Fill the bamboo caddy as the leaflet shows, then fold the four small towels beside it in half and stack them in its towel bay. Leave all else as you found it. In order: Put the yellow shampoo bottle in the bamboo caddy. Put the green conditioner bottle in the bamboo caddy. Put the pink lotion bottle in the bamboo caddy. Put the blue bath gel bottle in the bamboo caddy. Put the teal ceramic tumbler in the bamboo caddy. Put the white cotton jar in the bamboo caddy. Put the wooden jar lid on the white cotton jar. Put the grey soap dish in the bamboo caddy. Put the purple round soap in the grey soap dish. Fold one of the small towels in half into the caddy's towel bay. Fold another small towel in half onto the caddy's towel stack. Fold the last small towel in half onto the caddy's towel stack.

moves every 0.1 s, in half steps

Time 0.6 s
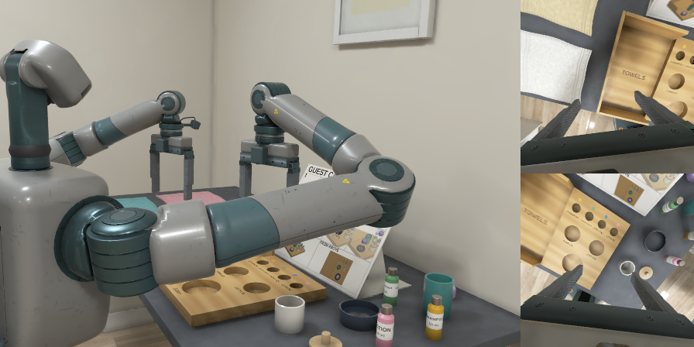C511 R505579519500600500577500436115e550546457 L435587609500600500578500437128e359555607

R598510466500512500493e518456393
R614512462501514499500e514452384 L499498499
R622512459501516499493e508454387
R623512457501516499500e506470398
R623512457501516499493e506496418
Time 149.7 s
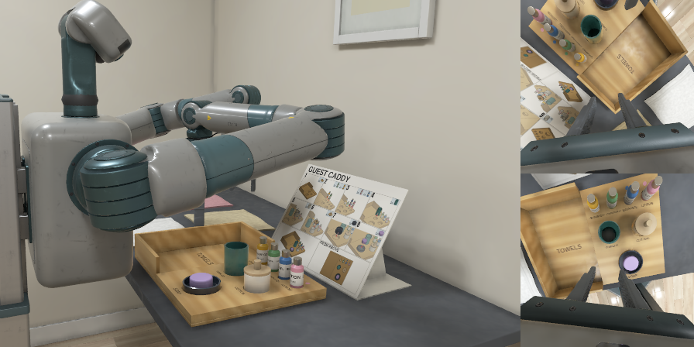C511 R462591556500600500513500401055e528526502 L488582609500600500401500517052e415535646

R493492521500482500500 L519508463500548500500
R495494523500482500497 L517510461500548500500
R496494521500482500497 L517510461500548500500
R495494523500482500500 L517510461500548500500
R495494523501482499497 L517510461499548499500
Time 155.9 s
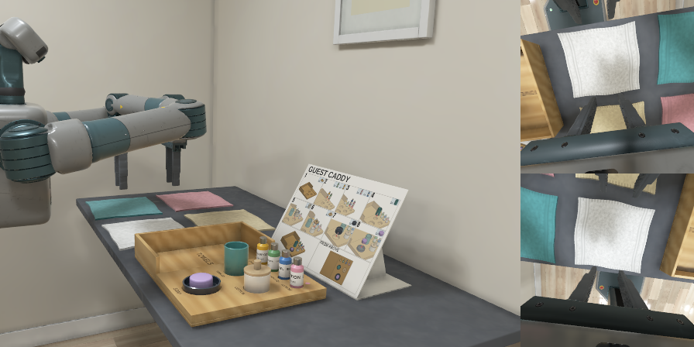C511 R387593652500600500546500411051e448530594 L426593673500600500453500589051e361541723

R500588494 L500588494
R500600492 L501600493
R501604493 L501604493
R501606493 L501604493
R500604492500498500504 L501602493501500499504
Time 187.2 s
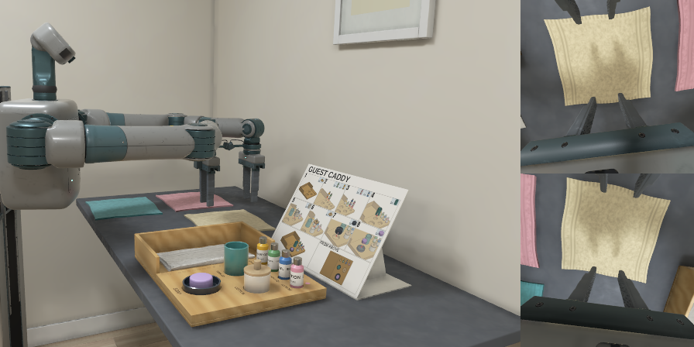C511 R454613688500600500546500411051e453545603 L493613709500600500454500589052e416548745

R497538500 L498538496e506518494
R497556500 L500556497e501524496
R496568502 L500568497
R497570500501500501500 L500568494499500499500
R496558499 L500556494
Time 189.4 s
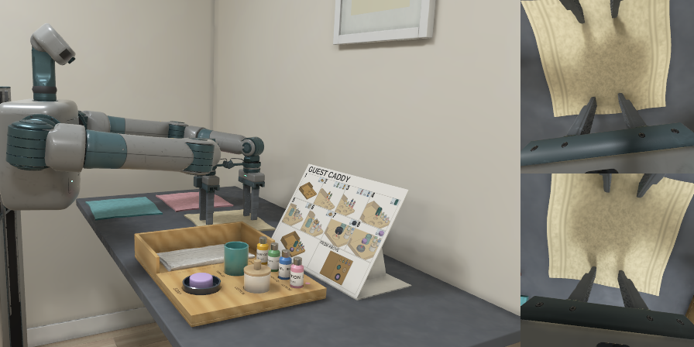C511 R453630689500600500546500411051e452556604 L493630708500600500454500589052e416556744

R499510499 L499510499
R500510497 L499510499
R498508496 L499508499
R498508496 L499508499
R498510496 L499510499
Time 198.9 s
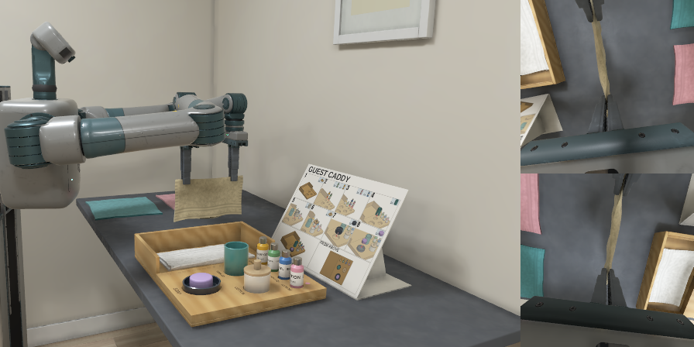C511 R438589662500600500546500411004e462531581 L476589682500600500453500589004e419537742

R451500418 L450498419
R451498418 L451498421
R451498418 L451498421
R451500418 L450498419
R451498418 L450498419
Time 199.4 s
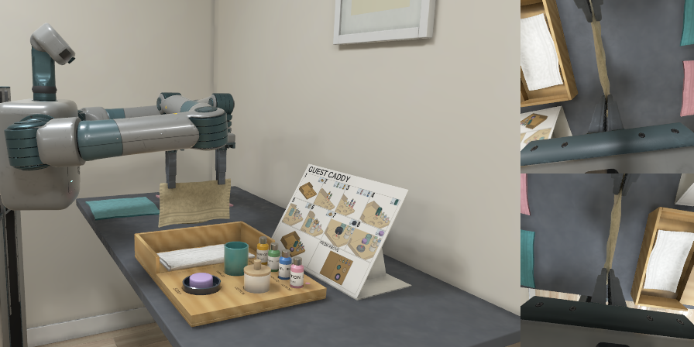C511 R429589647500600500546500411004e464532570 L467589667501600500454500589004e423536736

R453498419 L453498422
R457498429 L459498430
R464500442 L464498442
R473500458 L475498457
R482498472 L481498471
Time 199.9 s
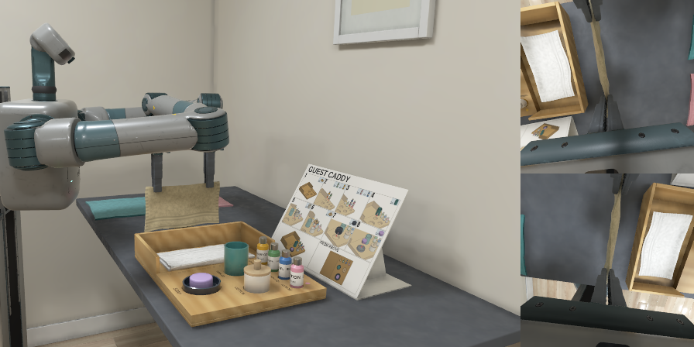C511 R420590632500600500546500411004e465532561 L458589652500600500454500589004e428535730

R490498485500500500500
hold
hold
hold
hold
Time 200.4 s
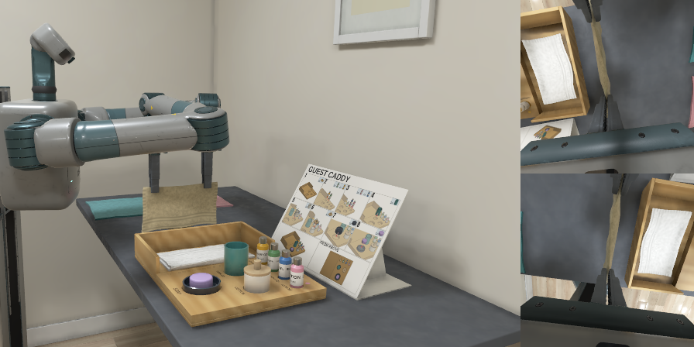C511 R419589630500600500546500411004e465532560 L457589650500600500454500589004e429535728

hold
hold
hold
hold
hold
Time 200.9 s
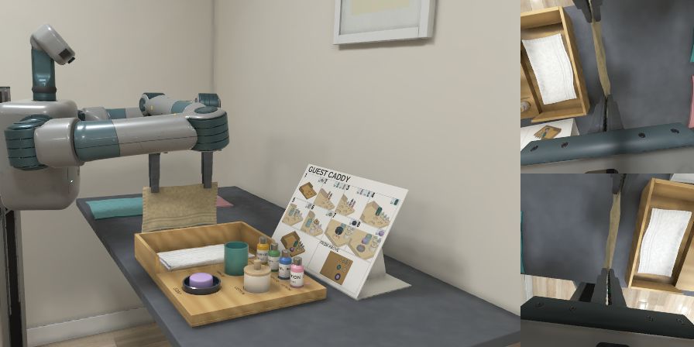C511 R419589630500600500546500411004e465532560 L457589650500600500454500589004e429535728

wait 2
R500500494 L501500493
R503500489 L503500489
R507502479 L508504477e512500481
R513504469 L513506469e519500468
R520508456 L521508454e524502460
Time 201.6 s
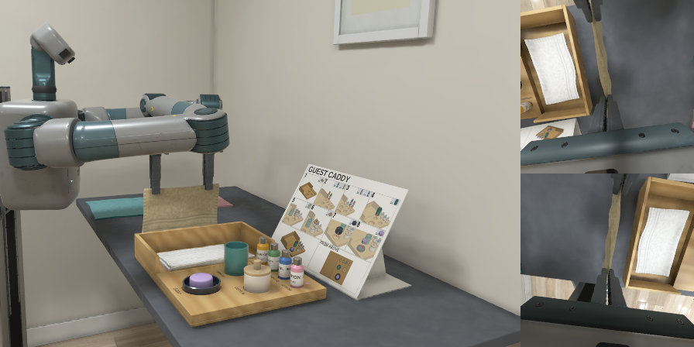C511 R420590627500600500546500411004e465533557 L459590647500600500454500589004e430535726

R527510446 L527510446e530504448
R531512438 L531510438e532502440
R531512436 L531512436
R531512436 L531512436
R529512437499500499500 L531512436
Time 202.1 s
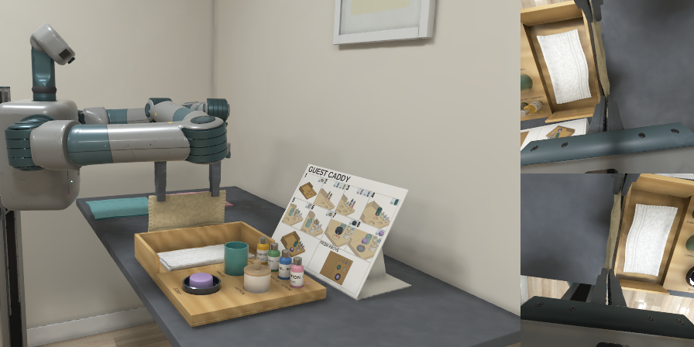C511 R427593614500600500546501411004e465536541 L466593634499600500454500589004e436536714

R531514438 L531514438
R530518440e488518417 L531518438
R528524441501500501500 L530524440503500500500
R527528443504500501500 L527528443504500501500
R527534446506500503500 L525534447507500501500
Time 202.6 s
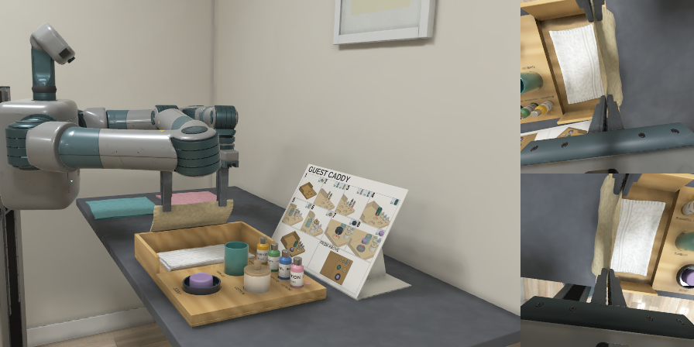C511 R433598602499600501546502411004e462541524 L472598622499600502454498589004e442538701

R525538447509500503500 L526538450509500503500
R524542451509500503500 L524542451509500503500
R523544453510500504500 L523544453509500503500
R521544454509500505500 L521544454509502503500
R521546457509500505500 L521546457510500504500
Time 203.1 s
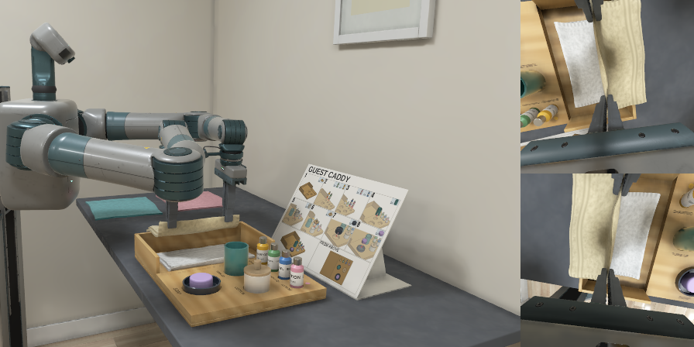C511 R438607592496600508546509412004e455550506 L477607612496600508454491588004e445542685

R520546458510500504500 L520546458510500504500
R520548458510500504500 L520548458510500504500
R521546457510500504500 L520546458510500504500
R523544456510500504500 L520544456509500503500
R524542451 L523540453
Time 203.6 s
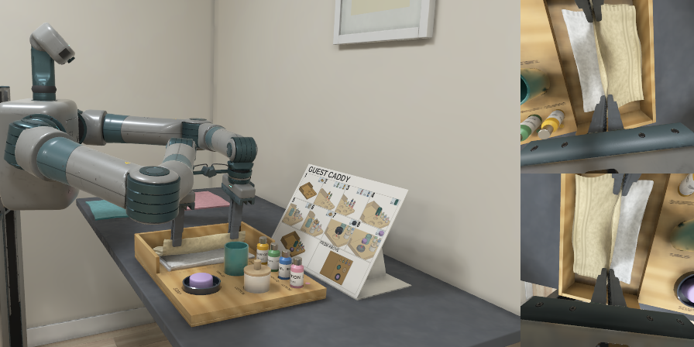C511 R443617582492599515546516413004e445558490 L482617603492599515454483587004e446547668

R524538451 L524538451
R523532456 L523530456
R519524463 L517524461
R513516471 L512516473
R509510481 L508510483
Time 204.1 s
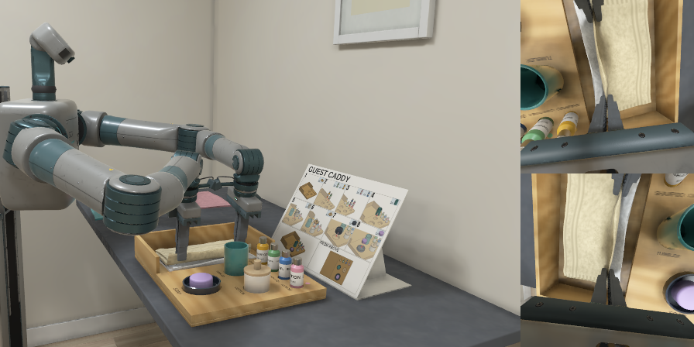C511 R448623574492598516546517413004e437561481 L486623594492598516454483587004e445551655

L504504490
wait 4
L497498503
hold
R496498504
hold
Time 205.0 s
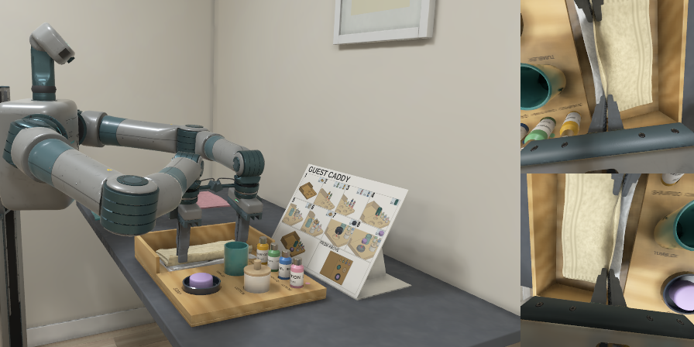C511 R448623573492598516546517413004e436561480 L487623593493599515454483587004e445551653

hold
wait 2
R499496501 L497496500
R499494501 L497494500
R500490500 L499488499
R501484499e503486500 L500484500499500501500e497488492
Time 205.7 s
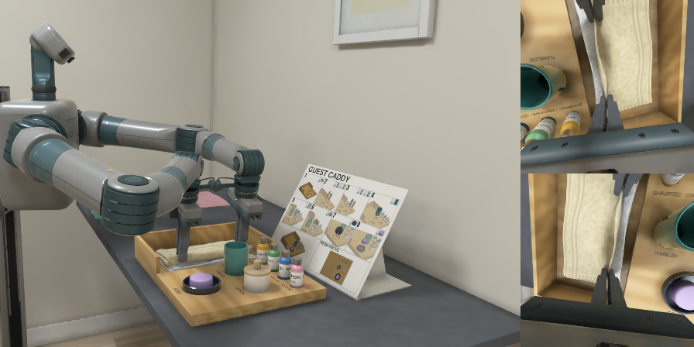C511 R448623573492598516546517413004e437561480 L487623593492599515454483587004e445551653

R501478496497500500500 L501478499
R503476494 L503476497497500500500
R503486491497500500500 L501486493
R505500489496500499500 L503500491497500497500
R504512490 L503512491
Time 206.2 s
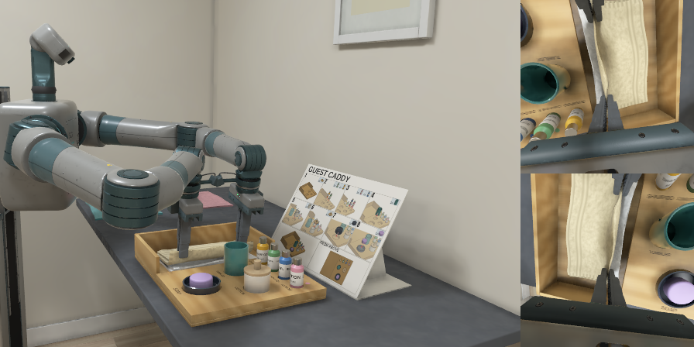C511 R449620572493599514546516412004e437558480 L488620592492599514454484588004e445549652

R503516491 L503514494499502499500
R501512496 L501512496
R500508497
L497504500499500499500
R499502501499500499500
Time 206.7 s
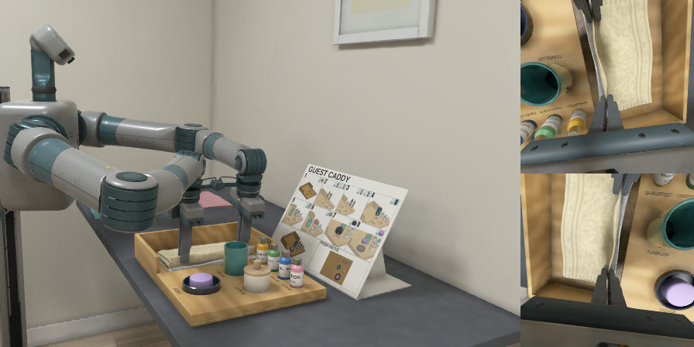C511 R450623570493599513546515412004e436559479 L489623590493599513455485588004e444550651

hold
hold
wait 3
L497498503
L496498504
hold
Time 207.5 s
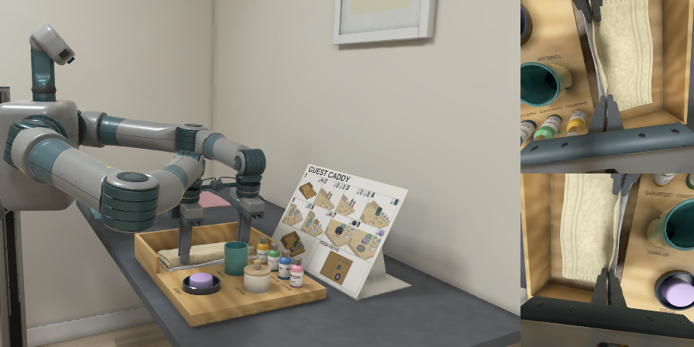C511 R450623570493599512546514412004e436559480 L489623591493599513455486588004e444550652

hold
L497498503
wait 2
R497496500500500500514 L497498503500500500514
R497496500500500500511 L499498501500500500511
hold
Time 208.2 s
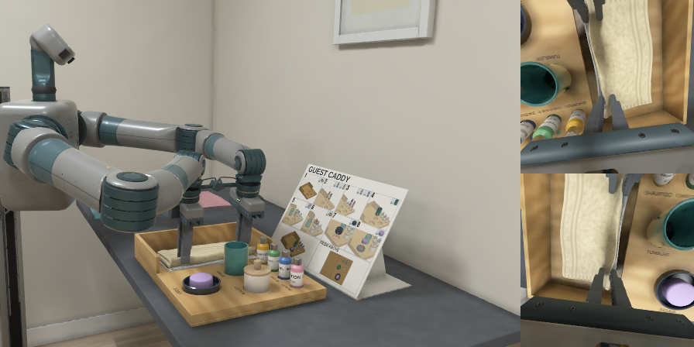C511 R450623570493599512546514412015e436559480 L489623591493599513455486588015e445550653

L497496500
R499498501500500500510 L497496500500500500511
R500496500 L499496499
R500496497 L500496497
R500496494 L501496496
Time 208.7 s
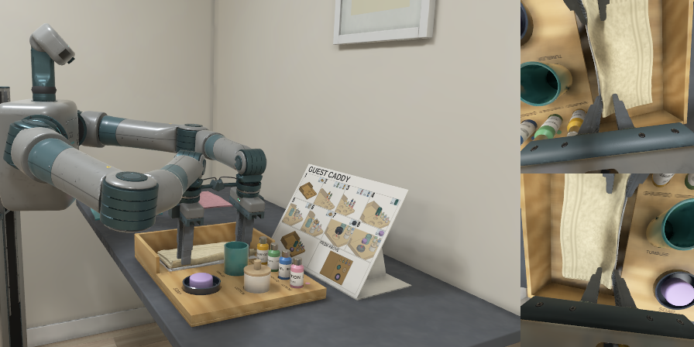C511 R450622570493599512546514412025e436559479 L489623590493599513455486588026e444550652

R501488493499500499504 L503488494499498499503
R501472493496500496500 L503472491494498497500
R501452496490500493505 L501454496489498495505
R496436504486500492500 L496436504486500492500
R491426516484500493503 L492424517484500491503
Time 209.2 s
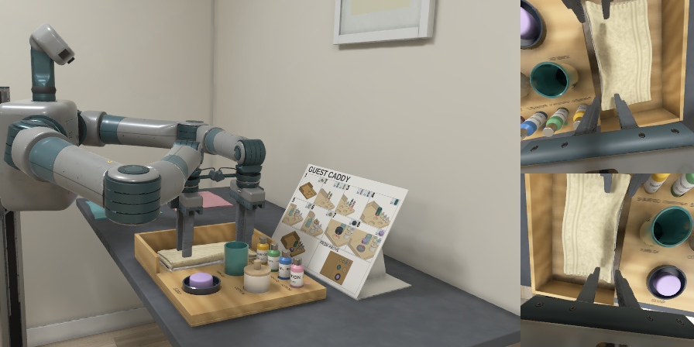C511 R450615569497600507546508412037e438556480 L489615589496600507454492588038e445548655

R487422526484500493500 L485422524486500492500
R480428536487500493503 L480428536487500493503
R472440547e550460564 L472440547491500497500e503468578
R466450559 L466450559e499472579
R462458566 L464458567e496472576
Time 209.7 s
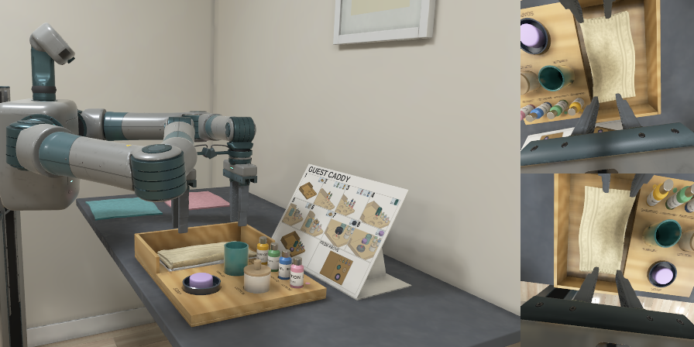C511 R446602577500600501546500411040e448547492 L485602598500600500453500589040e446541672

R462462569500500500505 L461462570499500501505e494482579
R461466570 L461464570
R461464570 L459464572
R459464572 L461464570501500501500
R459464572499500501505 L459466572501500501505
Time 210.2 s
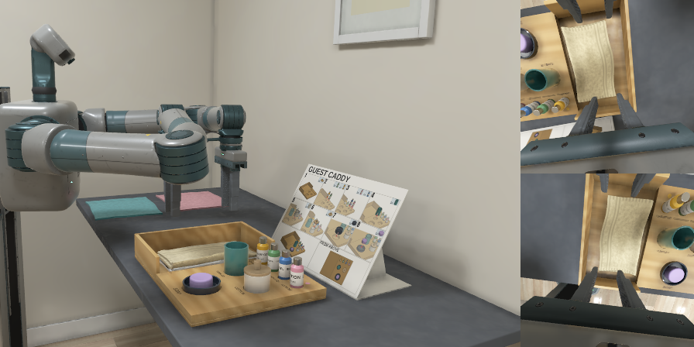C511 R438595592500600500546500411051e457542509 L478595612500600500453501588051e444537689

R459466572 L461464570
R464468567e526468583 L464466567
R468472557 L468470557
R474478545 L474478545
R481484529 L481484532
